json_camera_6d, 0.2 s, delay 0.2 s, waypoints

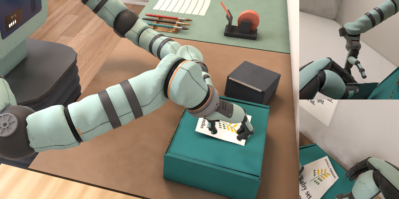R 165 68 713, 11 60 79, 98 8 -20, 40, tips 12 13 105, 17 65 106, 4 66 105. L 136 19 789, 19 91 -36, -10 38 92, 0, tips 13 -30 104, 18 -40 105, 3 -43 105. Base. Camera 642, 0 -78 -63
{"right": {"position": [0.165, 0.068, 0.713], "rotation": [0.186, -0.797, 0.574, 0.976, 0.084, -0.199], "gripper": 0.040, "thumb": [0.012, 0.013, 0.105], "index": [0.017, 0.065, 0.106], "middle": [0.004, 0.066, 0.105]}, "left": {"position": [0.136, 0.019, 0.789], "rotation": [-0.978, 0.136, -0.160, -0.098, 0.380, 0.920], "gripper": 0.000, "thumb": [0.013, -0.030, 0.104], "index": [0.018, -0.040, 0.105], "middle": [0.003, -0.043, 0.105]}, "base": [0.000, 0.000, 0.000]}

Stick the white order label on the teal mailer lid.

{"right": {"position": [0.165, 0.067, 0.713], "rotation": [0.186, -0.797, 0.575, 0.976, 0.084, -0.199], "gripper": 0.040, "thumb": [0.012, 0.014, 0.105], "index": [0.017, 0.065, 0.105], "middle": [0.004, 0.065, 0.105]}, "left": {"position": [0.135, 0.020, 0.794], "rotation": [-0.978, 0.131, -0.163, -0.106, 0.363, 0.926], "gripper": 0.000, "thumb": [0.013, -0.032, 0.104], "index": [0.018, -0.037, 0.104], "middle": [0.003, -0.043, 0.105]}, "base": [0.001, 0.001, 0.000]}
